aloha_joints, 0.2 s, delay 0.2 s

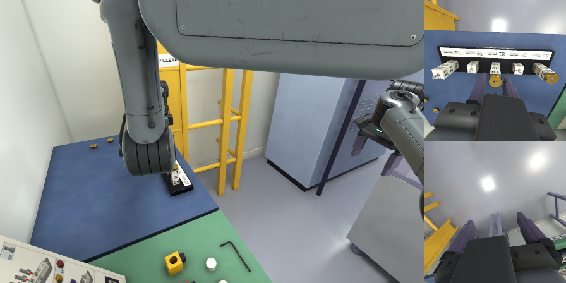R joints -20 8 5 125 32 -109 27, 300 -341 186, 0 0 -100, -87 -50 0, 94. L joints -14 -8 25 113 -7 -97 -76, 313 366 121, 0 0 -100, -83 -55 0, 38. Torso joints 657. Base. Camera -324 13 538, 84 20 -50, 25 -97 3
[-0.247, -0.139, 0.443, 1.980, -0.116, -1.695, -1.333, 0.40, -0.342, 0.146, 0.090, 2.180, 0.559, -1.894, 0.476, 1.00, 0.657, 0.000, 0.000, 0.000]

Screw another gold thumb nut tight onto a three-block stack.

[-0.274, -0.063, 0.323, 1.976, 0.211, -1.700, -0.654, 0.40, -0.342, 0.147, 0.090, 2.180, 0.559, -1.894, 0.476, 1.00, 0.657, 0.000, 0.000, 0.000]
